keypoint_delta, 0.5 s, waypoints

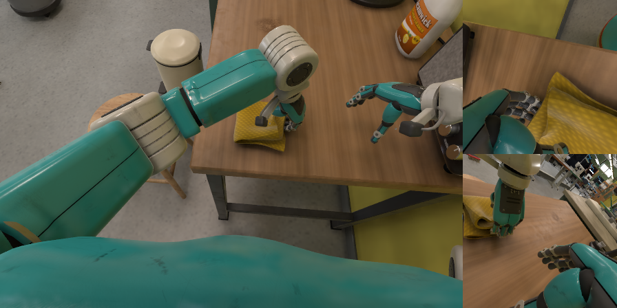R 211 309 201, -17 98 -5, -30 0 96, 60, tips 10 -4 82, 14 66 83, 2 66 83, -8 66 81, -18 66 69. L 85 378 243, -37 89 26, -88 -43 21, 42, tips 10 -5 82, 14 -57 83, 3 -57 83, -8 -57 80, -17 -57 73. Camera 414, 0 91 41, 100 0 0

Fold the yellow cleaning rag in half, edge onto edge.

R500500500501500495498500504i500501500m500500500r500500500l500500500 L469436502517518487534505494t500501500i500499500m499500500r500500500l500498499
